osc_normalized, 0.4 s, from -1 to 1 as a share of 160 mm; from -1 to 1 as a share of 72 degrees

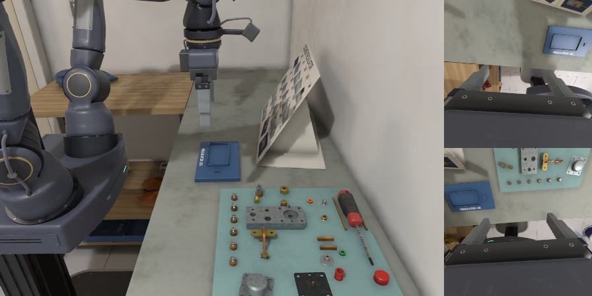R 446 -136 1107, -1 0 -100, 0 -100 0, 110. L 417 319 1136, 0 0 -100, 0 -100 0, 110. Base. Camera 498 -761 1350, -4 88 -47, 100 2 -4

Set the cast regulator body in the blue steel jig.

[0.343, -0.411, -0.271, 0.000, 0.000, 0.000, -1.00, 0.000, 0.000, 0.000, 0.000, 0.000, 0.000, -1.00, 0.000, 0.000, 0.000]
